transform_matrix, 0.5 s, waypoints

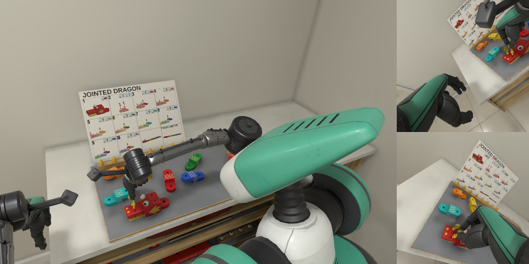R 544 157 118, -1 1 -100, 90 -43 -1, 0, tips 15 41 124, 17 52 125, 6 45 62, -11 43 56, -22 41 51. L 522 405 171, 0 0 -100, -94 34 0, 49, tips 15 -15 125, 24 -79 126, 6 -78 125, -10 -40 66, -21 -39 60. Base. Camera -4 438 726, 60 -60 -53, -68 -73 6
right matrix: 0.429 0.903 -0.008 0.544 0.903 -0.428 0.014 0.157 0.009 -0.013 -1.000 0.118; gripper: 0.000; thumb: 0.015 0.041 0.124; index: 0.017 0.052 0.125; middle: 0.006 0.045 0.062; ring: -0.011 0.043 0.056; little: -0.022 0.041 0.051
left matrix: -0.338 -0.941 0.001 0.522 -0.941 0.338 -0.004 0.405 0.003 -0.002 -1.000 0.171; gripper: 0.049; thumb: 0.015 -0.015 0.125; index: 0.024 -0.079 0.126; middle: 0.006 -0.078 0.125; ring: -0.010 -0.040 0.066; little: -0.021 -0.039 0.060
base: 0.000 0.000 0.000

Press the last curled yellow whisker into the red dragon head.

right matrix: 0.428 0.904 -0.005 0.544 0.904 -0.427 0.020 0.157 0.016 -0.013 -1.000 0.116; thumb: 0.020 0.053 0.120; index: 0.018 0.041 0.121; middle: 0.006 0.045 0.063; ring: -0.011 0.044 0.055; little: -0.022 0.043 0.051
left matrix: -0.338 -0.941 0.002 0.522 -0.941 0.338 -0.004 0.404 0.003 -0.003 -1.000 0.172; thumb: 0.015 -0.016 0.125; little: -0.021 -0.039 0.059
